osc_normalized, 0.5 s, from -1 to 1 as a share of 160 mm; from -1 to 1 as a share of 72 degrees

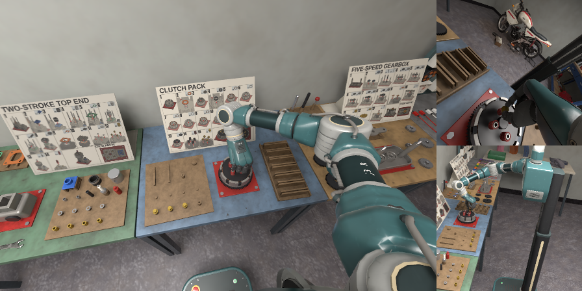R 467 -178 904, 1 -1 -100, -99 -17 -1, 1, tips 15 35 125, 16 58 126, 6 44 74, -10 40 66, -21 39 59. Base. Head -11 53. Camera 127 -17 1528, 59 -11 -80, -19 -98 0

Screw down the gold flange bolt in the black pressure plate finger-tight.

[-0.001, 0.004, -0.006, 0.005, -0.006, -0.764, 1.00, 0.006, 0.040, -0.017, 0.008, -0.039, -0.015, 0.000, -0.001, -0.030, 0.000, 0.000, -0.026, 0.002, 0.004, -0.026, 0.000, 0.000, 0.000, 0.000, 0.000]
